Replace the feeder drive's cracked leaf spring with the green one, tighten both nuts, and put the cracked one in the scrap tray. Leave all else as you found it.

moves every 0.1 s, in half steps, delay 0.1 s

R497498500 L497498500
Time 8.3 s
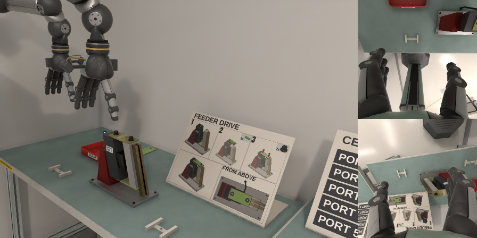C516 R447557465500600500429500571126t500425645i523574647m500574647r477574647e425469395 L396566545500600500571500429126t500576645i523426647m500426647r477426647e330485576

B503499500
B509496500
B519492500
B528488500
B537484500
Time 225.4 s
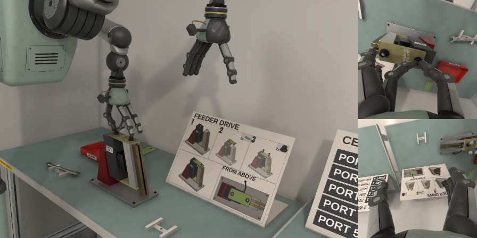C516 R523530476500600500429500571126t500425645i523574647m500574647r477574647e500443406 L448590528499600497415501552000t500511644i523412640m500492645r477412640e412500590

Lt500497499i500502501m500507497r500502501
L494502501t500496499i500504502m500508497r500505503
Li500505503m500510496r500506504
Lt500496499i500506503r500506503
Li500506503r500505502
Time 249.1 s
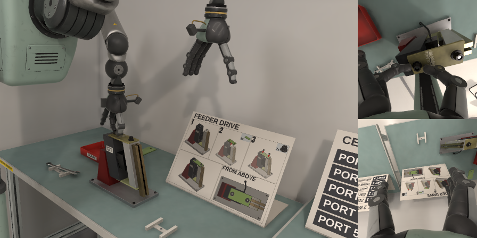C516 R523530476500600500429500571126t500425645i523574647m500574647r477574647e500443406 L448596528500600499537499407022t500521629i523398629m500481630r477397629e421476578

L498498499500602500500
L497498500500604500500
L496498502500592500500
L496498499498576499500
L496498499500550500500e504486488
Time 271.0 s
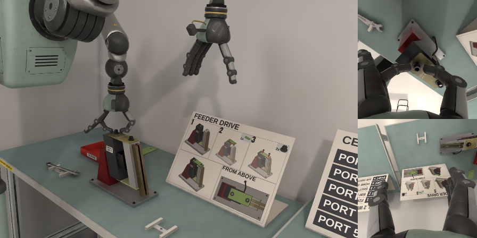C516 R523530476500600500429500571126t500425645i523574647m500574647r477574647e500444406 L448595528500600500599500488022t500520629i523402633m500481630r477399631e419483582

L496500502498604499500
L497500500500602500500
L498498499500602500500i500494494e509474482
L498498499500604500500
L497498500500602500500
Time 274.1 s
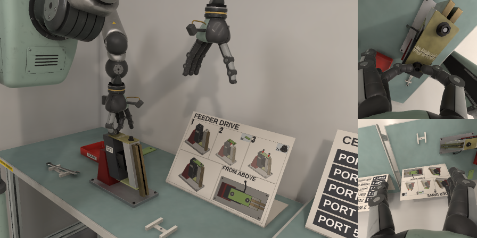C516 R523530476500600500429500571126t500425645i523574647m500574647r477574647e500443406 L448595528499600499484499401015t500517629i523412640m500484631r477413641e422471575

L496500499500398500500t500492495i500504502m500515492e495524516
L496500499500398500500m500514492r500502501
L496498499500396500500i500502501r500501500
L496498499500398500500i500503501r500501500
L496500499500398500500t500493496m500513493e495522514
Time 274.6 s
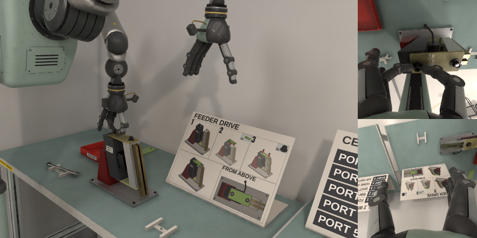C516 R523530476500600500429500571126t500425645i523574647m500574647r477574647e500443406 L448595528500600500573500431014t500517629i523417643m500485631r477419644e420478580

L496500499500396500500r500503501
L496498499500396500500i500502501
L497498500500396500500i500502501m500512493
L498500499500398500500e495522509
L498500499501398498500
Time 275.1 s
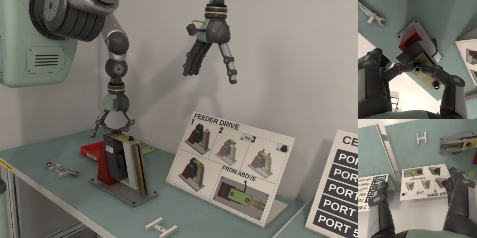C516 R523530476500600500429500571126t500425645i523574647m500574647r477574647e500443406 L448595528500600500598500521014t500517629i523421645m500485631r477422645e418485584

L498500499500396500500
L498500499500394500500
L498500499500396500500e495522506
Re502498504 L498500499500408500500
L497500500500426500500
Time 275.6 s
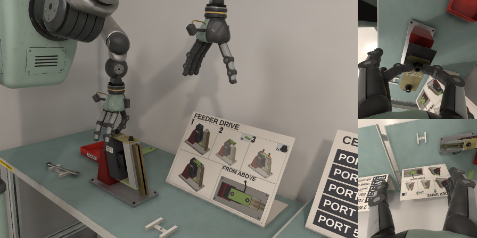C516 R523530476500600500429500571126t500425645i523574647m500574647r477574647e499444406 L448595528500600500537500593014t500517629i523422645m500485631r477422645e417491586

L497500500500450500500
hold
L497500500500496500500
hold
hold
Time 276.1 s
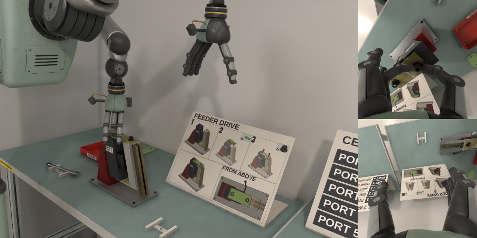C516 R523530476500600500429500571126t500425645i523574647m500574647r477574647e500443406 L448595528500600500500500600014t500517629i523422645m500485631r477422645e417493586

hold
Lt500496498m500507497
Lt500499500m500501500
Lt500501500m500499500
hold
Lt500502500m500498500
Lt500502500m500498500
Lt500503500m500497500
Li500488494r500488494
Li500486492r500483491
Li500483489r500482489
L497498500500512497500i500485489r500488492
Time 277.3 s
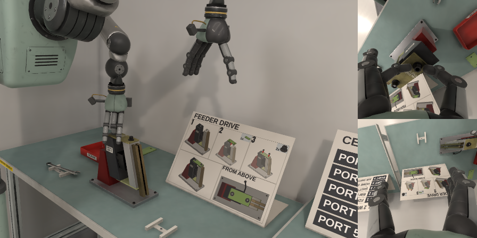C516 R523530476500600500429500571126t500425645i523574647m500574647r477574647e500443406 L448595528500600500500500600021t500520629i523412640m500481631r477409639e417493586

L497498500500536497500
L497498500500562500500i500493494r500496496
L498498499500586500500r500496497
L497500500500598500500i500498498r500496497
L496500499500602500500e507476491
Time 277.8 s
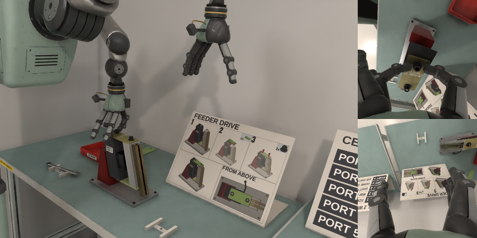C516 R523530476500600500429500571126t500425645i523574647m500574647r477574647e500443406 L448595528501600500551500586022t500521629i523399630m500481631r477403634e417491586

L496498499500602500500r500496496
L496498499500604500500r500497497
L497500500500604500500
L497500500501604498500e505474486
L497498500501602498500
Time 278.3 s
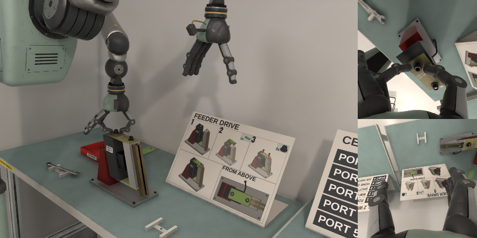C516 R523530476500600500429500571126t500425645i523574647m500574647r477574647e500443406 L448595528500600500600500507022t500521629i523398629m500481631r477398630e419485583

L494498501500604500500
L497496500500604500500
L497500500500604500500e508474486
L499500502500602500500
L497500500500604500500
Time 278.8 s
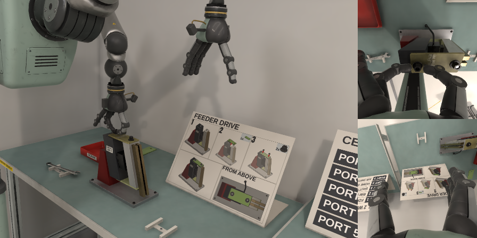C516 R523530476500600500429500571126t500425645i523574647m500574647r477574647e500444406 L448595528500600500562500422022t500521629i523398629m500481631r477398629e420478580

L497498500500604500500
L499496502500602500500e505470481
L497498500500602500500
L498498499500602500500
L498498499500594500500
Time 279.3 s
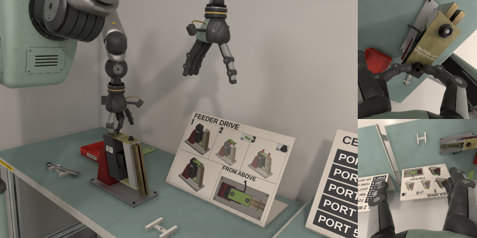C516 R523530476500600500429500571126t500425645i523574647m500574647r477574647e500444406 L448595528500600500470500405022t500521629i523398629m500481631r477398629e422471575

L497498500500574500500
L497498500500548500500
L497498500500520500500
hold
hold
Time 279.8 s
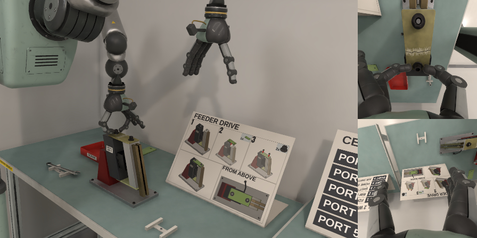C516 R523530476500600500429500571126t500425645i523574647m500574647r477574647e500444406 L449595528500600500429500429022t500521629i523398629m500481631r477398629e423467571

L497498500498500499500t500498500m500502500
Lt500495500m500505500
L497500500500500500500
Lt500496500m500505500
Lt500500499m500502499
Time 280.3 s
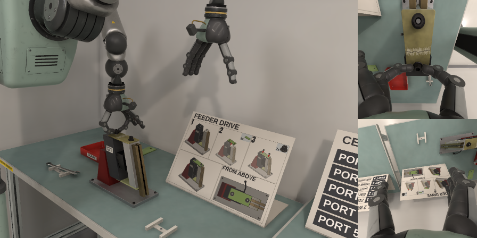C516 R523530476500600500429500571126t500425645i523574647m500574647r477574647e500444406 L448595528500600500429500429015t500518629i523398629m500485631r477398629e423467572

Lt500496497i500502502m500507496r500503503
Lt500492495i500504504m500513492r500506505
Lt500490494i500506505m500515491
L496498499500496500500t500489494i500506505m500516491r500506505
L496498499500476500500i500506505r500506505
L496500499500452500500t500490495i500506505m500515492r500507505e499508507
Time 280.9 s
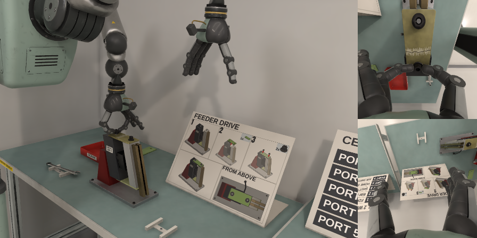C516 R523530476500600500429500571126t500425645i523574647m500574647r477574647e500444406 L449595528500600500430500428014t500518629i523403633m500486631r477403634e423467572

L496500499500426500500t500491495i500507505r500507505
L497500498500408500500i500507505m500514492
L497500498500398500500t500492495r500505503
L497500498500396500500i500505503m500513493
L497500498500396500500t500493496i500503502e495524516
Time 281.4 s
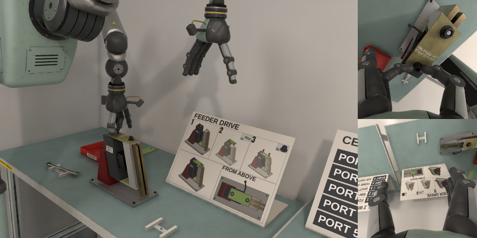C516 R523530476500600500429500571126t500425645i523574647m500574647r477574647e500443406 L448595529500600500494500400014t500517629i523411640m500485631r477412640e422472576

L497498498500396500500r500503501
L497498498500396500500i500502501r500503501
L497498498500398500500i500501500r500503502
L497498498501398498500m500512494r500505502
L497498498501394498500i500501500e497522510
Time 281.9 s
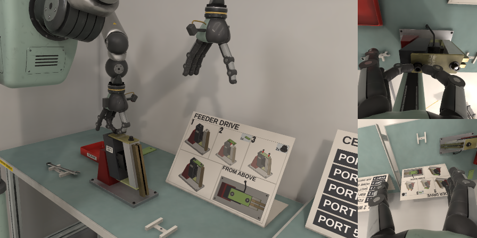C516 R523530476500600500429500571126t500425645i523574647m500574647r477574647e500444406 L448595529500600500578500438014t500517629i523415642m500485631r477417643e420479581

L498498496500396500500i500503502r500502501
L500500497500396500500i500504502r500502501
L498498499498398499500i500504502m500511494
L498498499498398499500i500501500e493522509
L498500499500396500500i500502500
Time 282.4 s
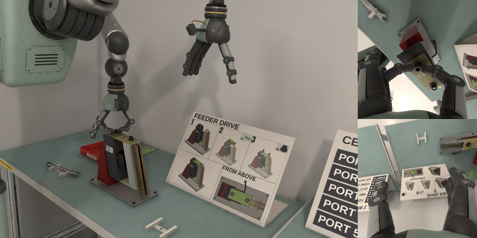C516 R522530476500600500429500571126t500425645i523574647m500574647r477574647e500443406 L448595528500600500595500530014t500517630i523419644m500485631r477421645e418486584

L498500499500396500500
L498500499500398500500t500494496i500503501
L500500500500400500500e496520505
L500500500500416500500
L499498502500438500500
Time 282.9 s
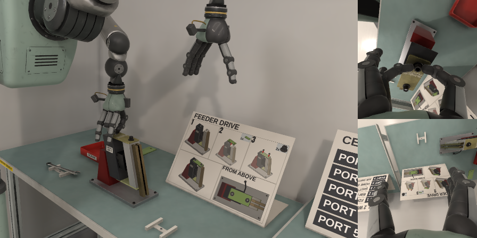C516 R522530476500600500429500571126t500425645i523574647m500574647r477574647e500444406 L448595528500600500529500596014t500518629i523422645m500485631r477422645e417492586

L499498502500464500500
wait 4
Lt500496498m500506497
Lt500499500m500501500
Lt500501500m500499500
hold
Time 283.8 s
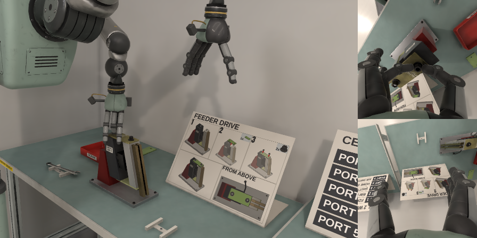C516 R523530476500600500429500571126t500425645i523574647m500574647r477574647e500444406 L448595528500600500499500600014t500518629i523422645m500485631r477422645e416494587

L497500500t500502500m500498500
Lt500503500
Lt500503500i500495498m500496500r500495498
Li500486492r500486492
Li500483491r500485491
